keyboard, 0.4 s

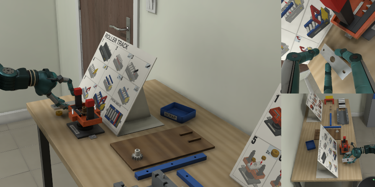R -277 589 1349, 57 74 36, -63 67 -40, 46, tips 0 -35 152, 25 14 155, -26 15 156. Base. Camera 646, 0 38 92, 100 -1 0

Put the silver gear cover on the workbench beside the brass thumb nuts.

> f16 x15
